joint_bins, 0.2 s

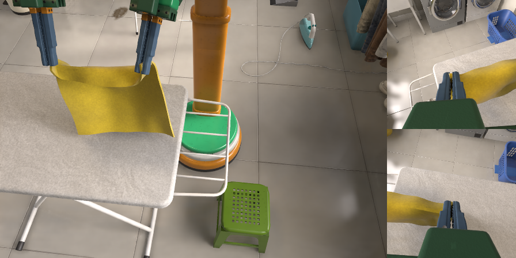R joints 118 48 -95 64 -87 81 -167, 524 -289 1141, 53 3 -85, 7 -100 1, 3. L joints 105 -15 -75 49 59 -79 50, 525 -100 1137, 68 -16 -71, -24 -97 -1, 3. Torso joints 822. Camera 943 49 1574, -55 -7 -84, -11 99 -1

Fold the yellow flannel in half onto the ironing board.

128 147 127 159 127 133 140 3 126 120 130 127 133 113 137 0 128
